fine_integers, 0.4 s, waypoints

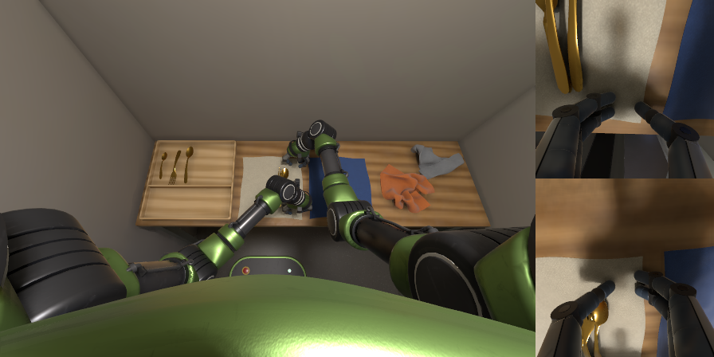R 566 -121 19, 0 0 -100, 1 -100 0, 26, tips 0 -22 145, 12 21 147, -12 21 147. L 355 -112 17, 0 0 -100, -6 -100 0, 26, tips 0 22 145, 12 -21 146, -12 -21 147. Base. Head 0 66. Camera 93 -1 916, 41 0 -91, 0 -100 0
56620,-12128,1917,31413,82,-45,2569,0,-2175,14525,1151,2113,14690,-1152,2093,14691,35463,-11225,1722,-31401,953,68,2574,0,2221,14527,1151,-2069,14621,-1151,-2058,14660,0,0,0,9,11495

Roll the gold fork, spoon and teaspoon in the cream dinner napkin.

56595,-12059,1285,31379,-31,7,2565,0,-2230,14545,1151,2066,14694,-1152,2082,14696,35451,-11184,1350,-31377,980,28,2590,0,2122,14546,1151,-2130,14642,-1152,-2109,14643,0,1,9,20,11493
